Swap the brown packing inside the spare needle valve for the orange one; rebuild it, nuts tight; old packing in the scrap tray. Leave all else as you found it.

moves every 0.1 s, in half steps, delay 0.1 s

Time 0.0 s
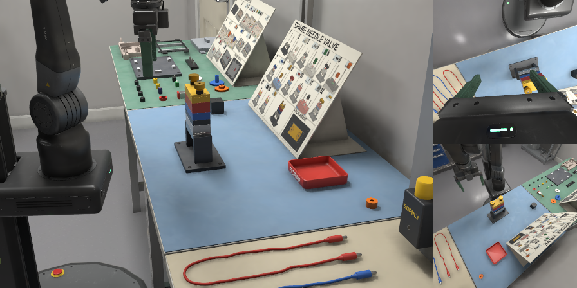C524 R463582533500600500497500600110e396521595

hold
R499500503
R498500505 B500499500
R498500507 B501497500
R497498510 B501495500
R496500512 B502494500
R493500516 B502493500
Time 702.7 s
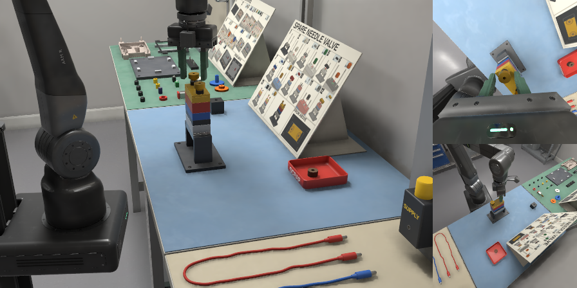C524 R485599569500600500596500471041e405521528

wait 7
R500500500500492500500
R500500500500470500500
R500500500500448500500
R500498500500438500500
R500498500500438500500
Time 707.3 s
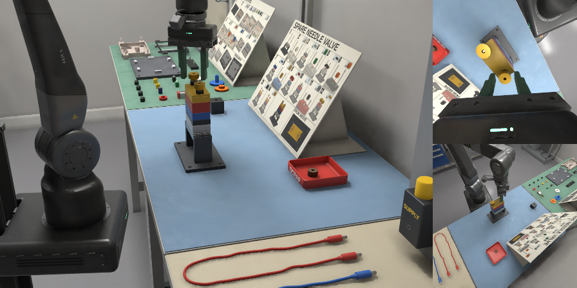C524 R486599569500600499404500529041e405521528

R499498498500500500497
hold
R500500500500500500497
R500500500
R500500500500500500497
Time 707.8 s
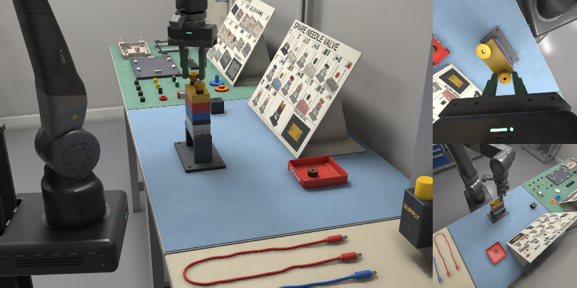C524 R485599569500600499404500529032e405521528

hold
R499500498500500500497
hold
R499500498500500500497
hold
R500500500500500500497
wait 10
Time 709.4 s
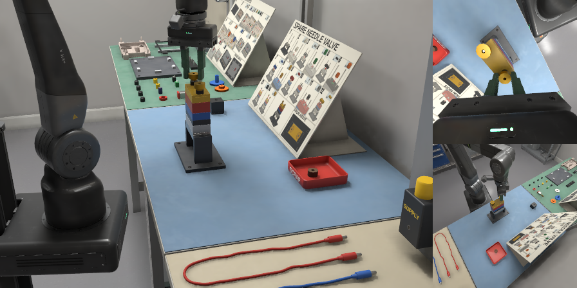C524 R485599569500600499404500529026e405521528

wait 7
R500500500500510500500
R499500498500540500500
R499500498500566500500
R499500498500578500500
R500500500500580500500
R500500500500580500500
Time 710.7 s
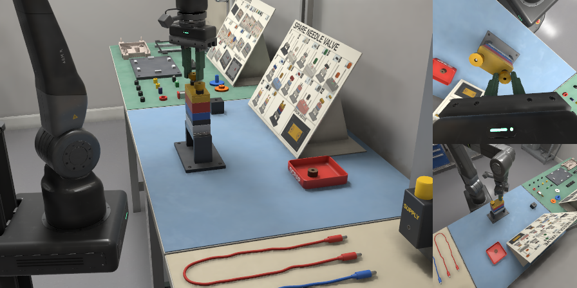C524 R485599569500600500424500565026e405521528

R500500500500578500500
R500500500500578500500
R499500498500580500500
R499500498499580498500
R499500498499580498500
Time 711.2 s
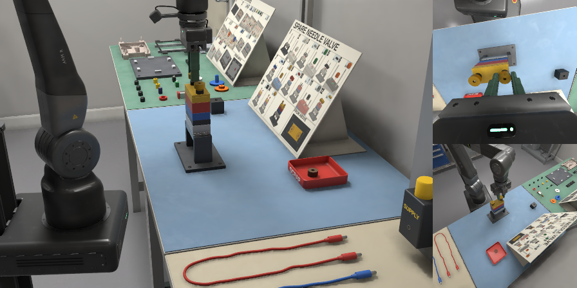C524 R485599569499600500489500599026e405521528

R500500500500580500500
R500500500500580500500
R500500500500580500500
R500500500500578500500
R500500500500578500500
